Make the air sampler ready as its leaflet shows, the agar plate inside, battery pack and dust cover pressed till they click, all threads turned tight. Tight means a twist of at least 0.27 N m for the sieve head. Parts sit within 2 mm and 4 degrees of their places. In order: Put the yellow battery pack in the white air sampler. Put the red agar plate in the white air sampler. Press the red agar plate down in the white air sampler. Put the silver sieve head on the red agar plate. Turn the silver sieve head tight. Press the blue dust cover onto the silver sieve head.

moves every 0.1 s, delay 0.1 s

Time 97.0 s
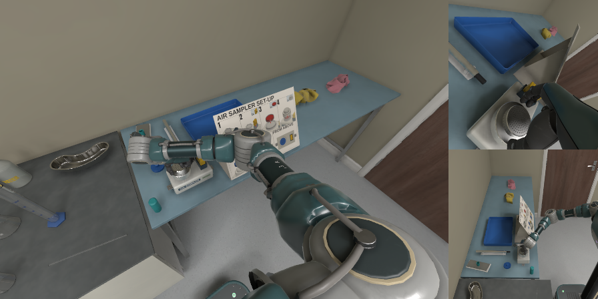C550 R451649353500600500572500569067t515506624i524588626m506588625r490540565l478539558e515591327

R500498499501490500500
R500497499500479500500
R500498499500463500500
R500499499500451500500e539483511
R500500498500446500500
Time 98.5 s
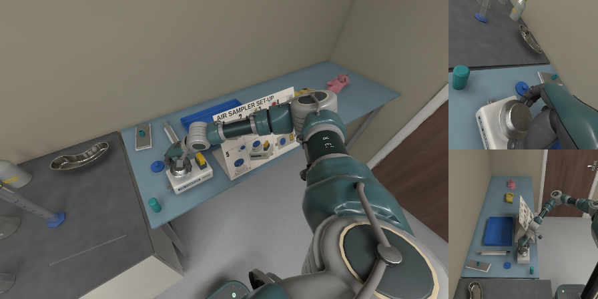C550 R450649352501600500403501525067t515506624i524588626m506588625r490540566l478539559e549566334

R499499500500473500500
R500499500500470500500e495518498
R500500498500465500500e492533495
R500500497500461500500
R500500497500456500500
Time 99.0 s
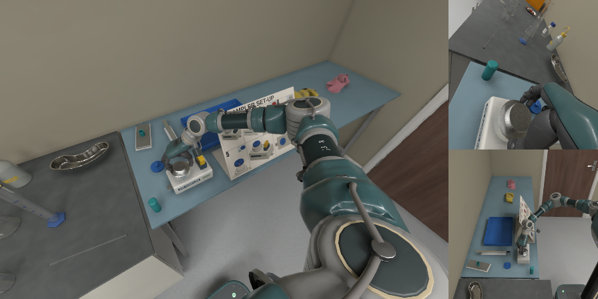C550 R450649353501600500405501470067t515506624i524588626m506588625r490540566l478539559e545575333

R499499498500450500500
R499499498500446500500
R499499498500444500500
R499499498500444499500
R500499498501445499500e432492494
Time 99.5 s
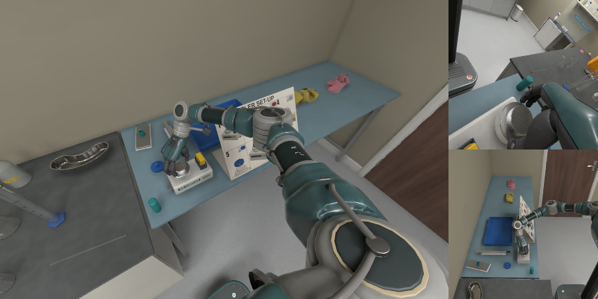C550 R450649352499600499466499406067t515506624i524588626m506588625r490540566l478539559e520579332

R500499498501445499500
R501498500502444499500i500501500m500499500
R501499499502444499500t500505500i500496500m500495500
R501498499502445499500e464492489
R501500499502453498500t500505500m500495500
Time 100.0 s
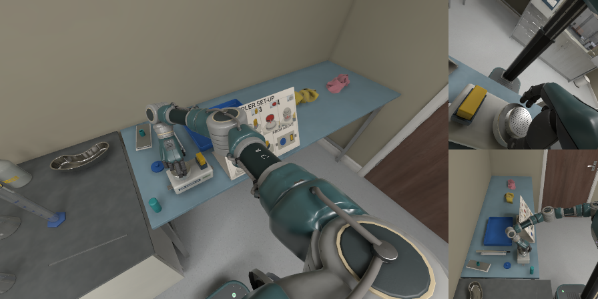C550 R451649352499600499557500418061t515509624i524585626m506584625r490540566l478539559e497575327

R501500500502466498500t500504500i500496500m500495500
R501502499501481499500t500504500i500496500m500495500
R500500499501492500500t500499500i500495500m500495500
Ri500495500m500495500
Ri500495500m500495500
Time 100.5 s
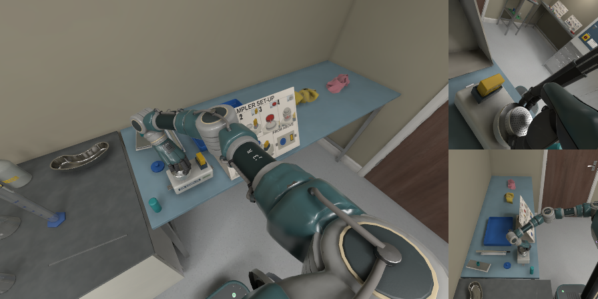C550 R451649352500600500581500441053t515510624i524579626m506577625r490540566l478539559e494574326

R501499499i500495500m500495500
Ri500494500m500501500
Ri500494500m500501500
R500500499500502500500t500507500i500496499m500496499
R500500499500512500500t501520498i499491498m500490497r500500498l501500498
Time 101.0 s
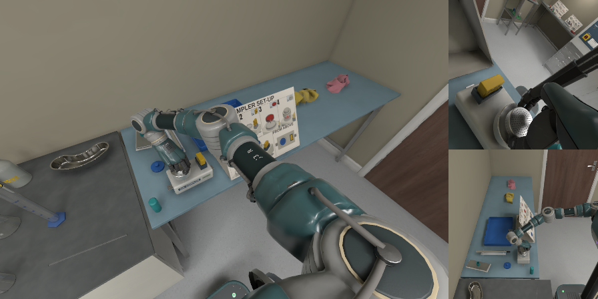C550 R451649353500600500580500440050t515510624i524574626m506576625r490540566l478539559e494574327

R500500498500525500500t502531494i498486496m500485495r500500497
R500500498500539500500t503532493i498484496m500484495l501500497
R500500498500550500500t504532493i498482496m499482495r500500497e517505506
R500499499500555500500r500500497l501500498
R501499500500556500500l500500498
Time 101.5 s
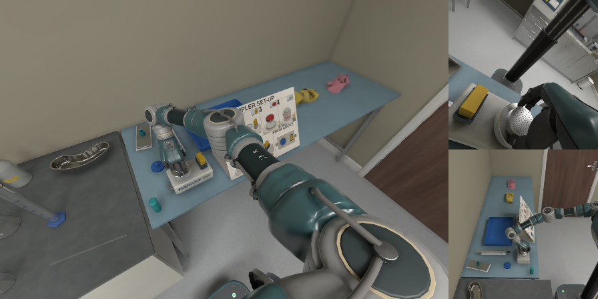C550 R451649353501600500525500403046t514513624i525573626m506575625r490540562l479539556e501576329

R501500500500556501500i497481495m500481494r500500497l500500498e557506514
R501500500501557501500
R501500501501557501500r500501497l500501498
R502500502500557500500e561500502
R503500502500557500500
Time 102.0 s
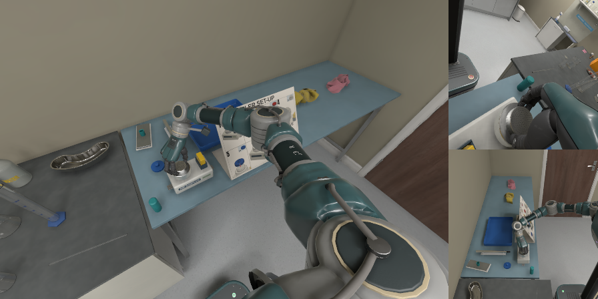C550 R450649352501600499434500425046t514514624i524574626m506576626r490541558l479540553e531578334

R503500502501555501500r500501498l500501498
R503499502501547501500e536483500
R503499502501539501500e520471504
R503499501501534500500r499502499e509464506
R504499501501531500500
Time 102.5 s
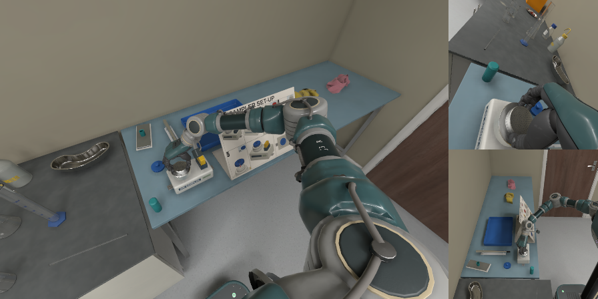C550 R450650352500600499400500493046t516514624i524575626m506576626r490542556l478541551e546568334

R504499500501528500500
R505499500500526500500
R505500499500525499500
R505500499500526499500
R505500498501532499500
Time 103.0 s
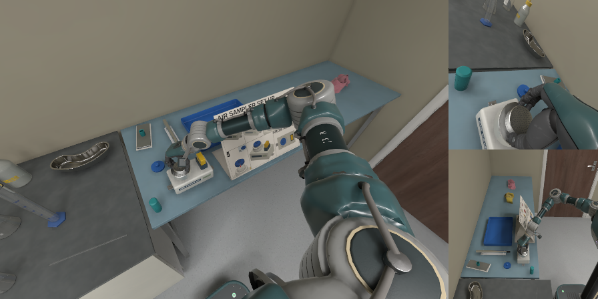C550 R450650352499600499408500538046t517515624i525575626m506576626r489543556l478541551e548564334

R505500499501539499500
R505500499501545499500e489521498
R505501498501551499500t500529493i497478494e477519500
R504501498500555498500e467519501
R504501498500556498500e460521499
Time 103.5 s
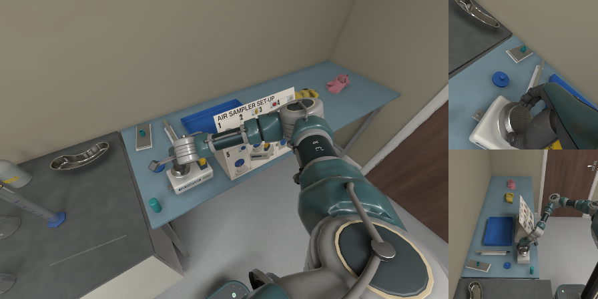C550 R450649353498600499463500593046t518515624i525575626m506576626r489543556l478541551e541575334

R504501498500556498500t497529493i497479495e456520497
R504500497500557498500e454520494
R504500497500557498500e453519492
R504501496500557498500e455518489
R503500495500544498500t497532492i497482495
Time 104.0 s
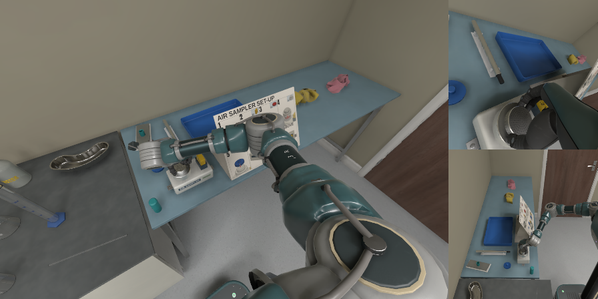C550 R450649353498600500556501583046t518512624i525573626m506573625r489543556l478541551e520584330

R503500495500524498500
R503500496500507499500
hold
hold
R500499498500500500500
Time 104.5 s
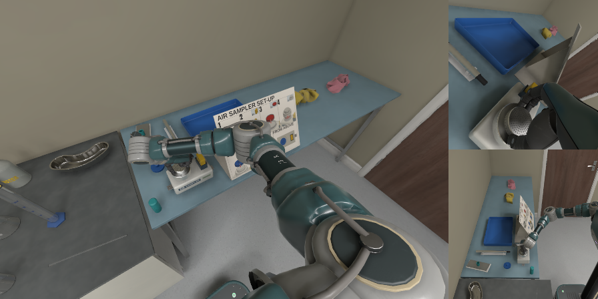C550 R451650353499600501572501569046t517512624i525572625m506573625r489543556l478541551e515586329

hold
hold
hold
R500499499500500500500
Rt497533492i497484496m500484494
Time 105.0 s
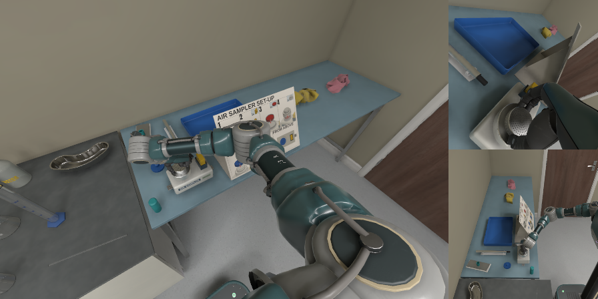C550 R450650353498600500573501568046t516512624i524572625m506573625r489543556l478541551e515586329

R500499498
hold
R500499499500500500500
hold
hold
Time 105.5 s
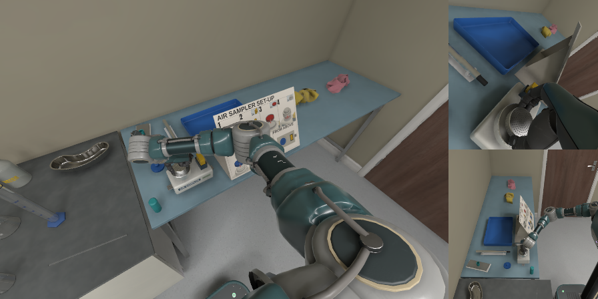C550 R450650354498600500574501568046t514512624i524572625m506573625r489543556l478541551e514586329

Rt501534493
R500499498t501527495i499488497m500487496
R501499496500499499500t500511499i500495499m500495499
R503499494500498498500t500499500i500501500m500501500
Rt499499500i499501500m500501500
R502500495t498498500i499501500m500501500
Rt499498500i499501500m500502500
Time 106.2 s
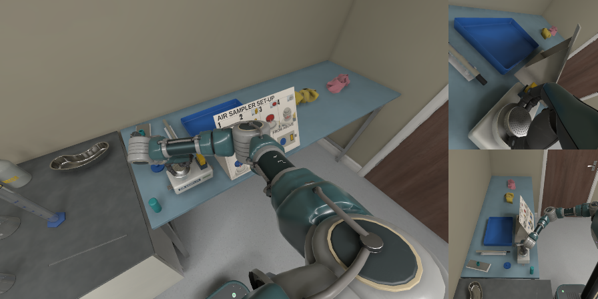C550 R451649353500600500572500569050t514509624i524575625m506575625r489543556l478541551e515586329

Rt500496500i500505500m500506500r500499501l500500501
Rt501493500i499513500m500512500r500498504l500499503
Rt501496500i500513500m500511500r500499503
R500499499t501500500i500508500r500499506l501498506
Ri500501500l501500504
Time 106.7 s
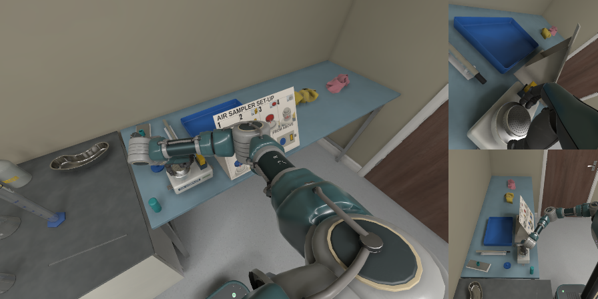C550 R451650353500600500572500569069t515504624i524588626m506587625r490542559l478540554e515586329

Rr500500502
Rr500500502l500500502
Rr500500502
R500498499500499500500
R500498498500493500500r500500502l501500501
R500497498500484500500
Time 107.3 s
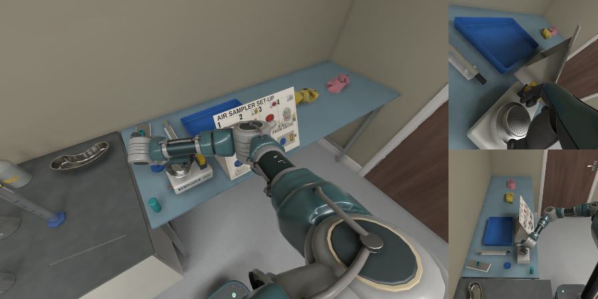C550 R451649353500600500570500571067t515505624i524588626m506588625r490541565l478539559e516586329

R499498499500469500500r500499501
R500498500500455500500e533484510
R500499499500447500500
R500499498500445500500e544481507
R500500498500445500500
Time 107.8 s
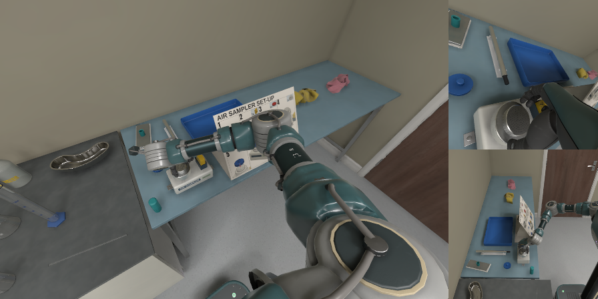C550 R450649353500600500503500600067t515505624i524588626m506588625r490540566l479540559e532579333

R500499499500445500500e543480502
R500499499500444501500
R499499498500445501500e531477500
R499499498500452501500
R499498499500461501500e504472504
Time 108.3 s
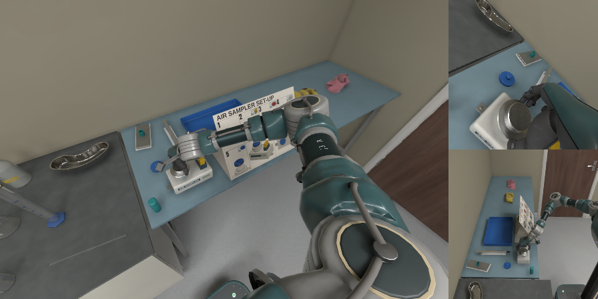C550 R450649352501600500421501562067t515505624i524588626m506588625r490540566l479540559e547569334

R499499499499466501500
R499498500499470501500
R499498500500473501500
R499498500501476500500
R499499500501477500500e502516498
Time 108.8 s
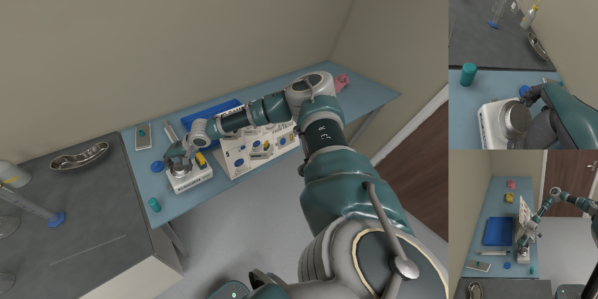C550 R451649353501600500401501515067t515505624i524588626m506588625r490540566l479540559e544558336

R499500498500476500500e507531495
R501501498500470500500e502541494
R501499498500462500500e492540494
R500499498500456500500
R499500498500451500500
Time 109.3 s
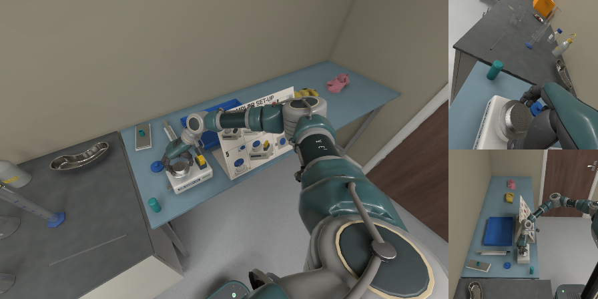C550 R450649353500600500409500459067t515505624i524588626m506588625r490540566l479540559e542574333

R499500498500447500500
R499500498500445499500
R499499498501444499500e434499497
R500499498501444499500
R500499498501444499500e433492488
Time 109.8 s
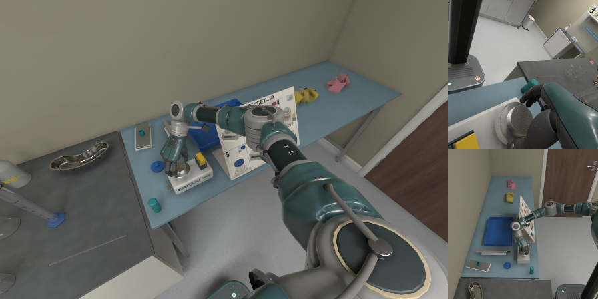C550 R450649352499600499479499402067t515505624i524588626m506588625r490540566l479540559e515577332

R500499498501445499500
R500498500502444499500t500505500i500497500m500495500
R501498499502444499500i500496500
R501498500502449499500t500505500i500496500m500495500e474492491
R501500500502462499500t500505500i500496500m500495500
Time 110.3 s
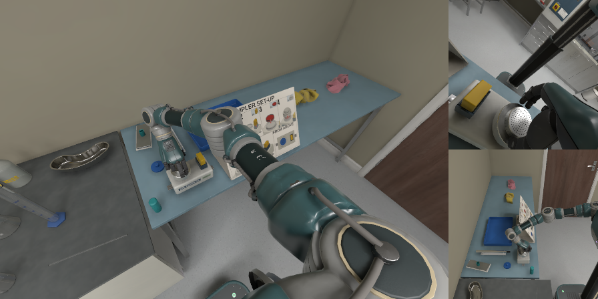C550 R451649352499600499567500425059t515510624i524584626m506583625r490540566l479540559e495574327

R501502500502476499500t500505500i500496500m500495500
Rt500499500i500495500m500495500
R500500499501497499500i500495500m500495500
R500499498i500495500m500495500
Ri500494500m500498500
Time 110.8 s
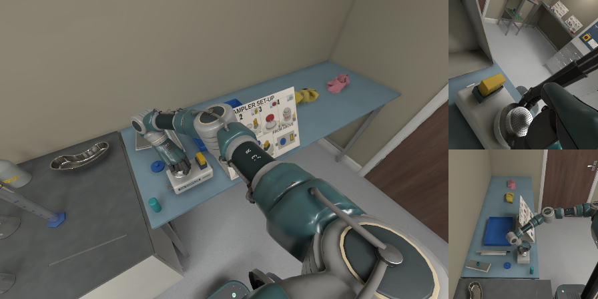C550 R451650353500600500581500441052t515510624i524577626m506576626r490540566l479540559e493573326

Ri500494500m500500499
Ri500494500
Rt500511500i500495499m500494499
R500499498500509500500t501523497i499490497m500488497r500500497l500500498
R500500499500520500500t502533493i498484495m499484495
R500500499500534500500i498484496r500500497l501500497
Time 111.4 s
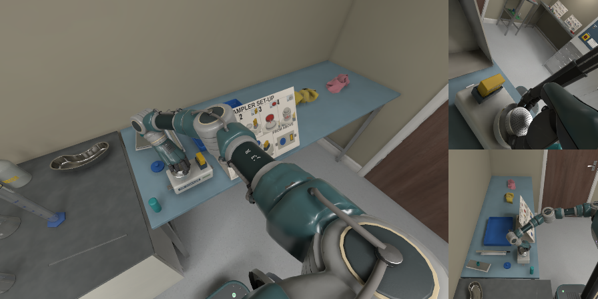C550 R451650353500600500576500435047t515512624i524573625m507575625r490540564l479540558e493574326

R500499498501543500500t504532493i498482496m499482495r500500497
R500499498500549501500l501501498e524503510
R501500499500550501500r500500497l500500498
R501500500500551500500
R501500501500551500500r500501497l500500498
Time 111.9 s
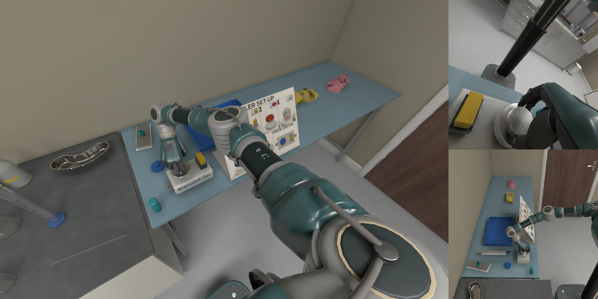C550 R450650352500600500510500401046t515514624i524573626m506575625r490540560l479540555e507576331

R501500501500551500500e556501510
R502500501501551501500r500501498l500501498
R502500502501551500500
R503500502501551501500m500481494r500501498l500501498e554496501
R503500502500545501500
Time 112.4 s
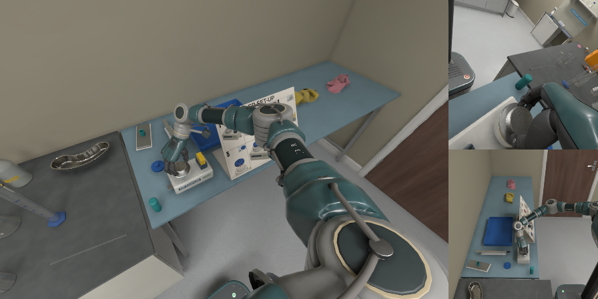C550 R450650352501600499430500428046t515514624i524574626m506576625r490541557l478541552e534576334

R504499502500536501500
R504500502500527500500r500502499
R504500501501521500500
R504500501501517499500
R504500501501516499500
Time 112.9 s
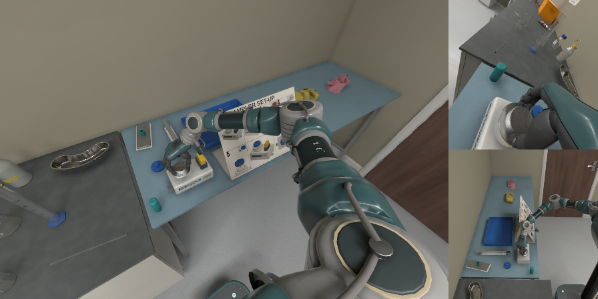C550 R450650352499600499404499473046t515515624i525574626m507576626r490543556l478541551e546573334

R504500501501516500500e507489501
R505500501501516500500
R505500501500516499500
R505500501500517499500
R505500501501517499500
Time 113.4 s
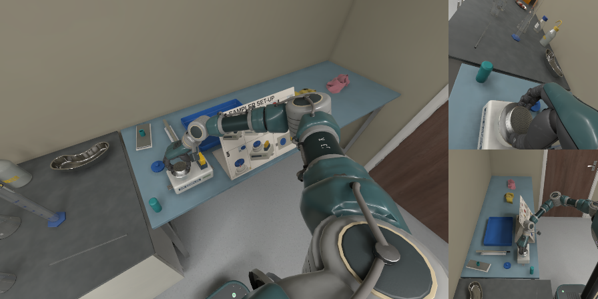C550 R450650352499600499400499499046t514515624i525574626m507576626r490543556l478541551e548568334

R505500501501516499500t506530493i497480495m498479493
R505500501500513499500
R505500501500510499500
R505500501501508499500
R505500501501507499500t508530493
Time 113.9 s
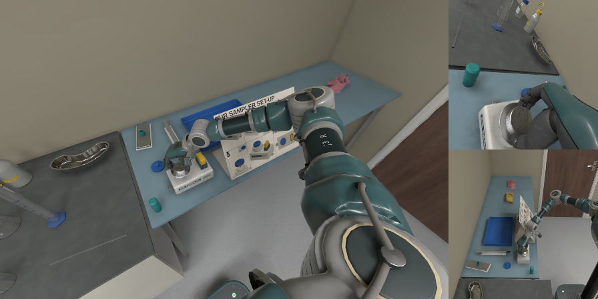C550 R450650352499600499402499520046t513515624i526574626m507577626r490543556l478541551e549566334

R505500501500507499500e501498500
R505500501500507499500e501498500
R505500501500507499500t510530493i496480495
R500499498500499500500
hold
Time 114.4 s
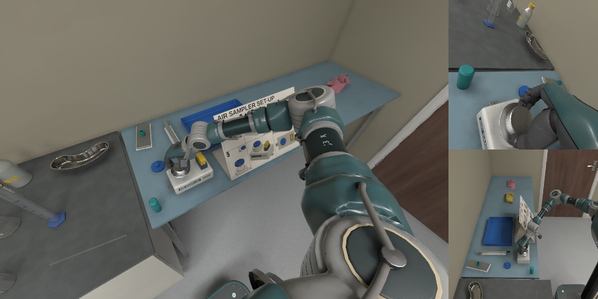C550 R450650352499600499404499528046t513515624i525574626m507577626r490543556l478541551e548566334

hold
hold
hold
R502499498500503500500
R502499498500506500500t510531493
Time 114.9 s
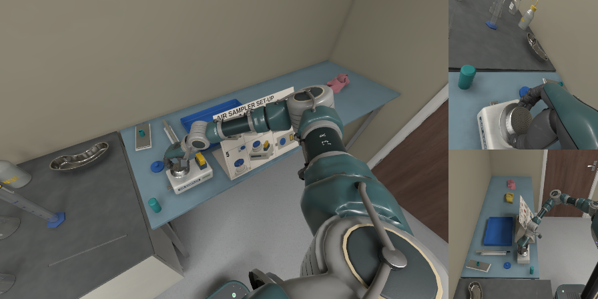C550 R449650352499600499403499525046t514514624i525574626m507576626r490543556l478541551e548566334

R502499498500507500500
R502499499501507499500
R500499498500500500500t512531492m499479492
hold
hold
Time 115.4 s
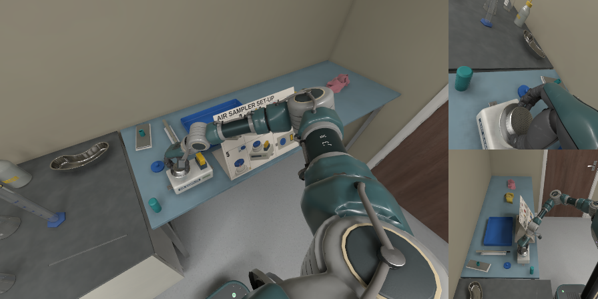C550 R449650352498600499404499528046t514514624i525573626m507576625r490543556l478541551e548566334

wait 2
Rt510526495i497485496m499484495
Rt504510499i499494499m499494498
Rt500499500i500501500m500501500
Rt500499500i500501500m500501500
Rt501499500i500502500m500501500
Rt501498500i500502500m500501500
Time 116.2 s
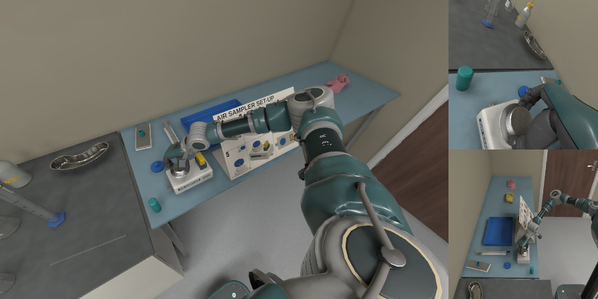C550 R449650352498600499404499529051t514512624i525576626m507578626r490543556l478541551e547566334

Rt501496500i500505500m500504500r500499501l500500501
Rt500493500i499512500m500511500r500498504l500500503
Rt500495500l500499503
Ri499506499m500505499r500498506l501498505
Rt501500500r500500504l500499503
R499493498m499499500r500500504l500500503
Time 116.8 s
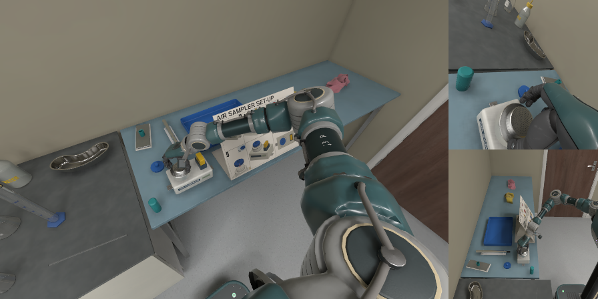C550 R449650352498600499404499529067t515505624i524587626m507588625r490541561l478540555e547566334

R499486498t500501500r500500502l500500502
R499481498r500500502
R500481498r500500502l501500501
R500487499l501500501
R500494499r500499501
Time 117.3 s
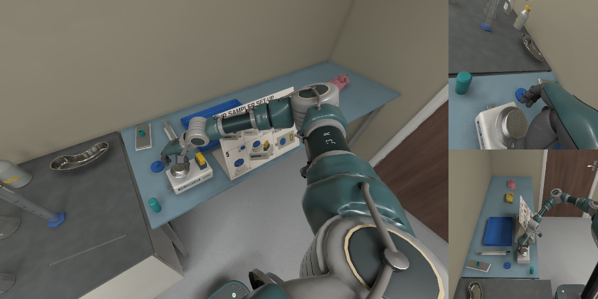C550 R449643352498600499404499529066t515506624i524587625m506588625r490541565l479540558e549563334

Rl500499501
hold
hold
Ri500501500m500499500
Rt500496501i498505501m500490498
Rt500490500i495512500m499469483
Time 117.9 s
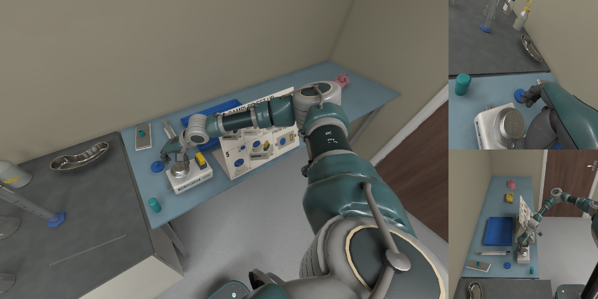C550 R449642352498600499404499529067t515505625i523589626m506585625r490540566l479539559e549563334

Rt500485499i494513499m499462464
Rt500486498i494512498m501470455
Rm501487468
hold
Rm500499495
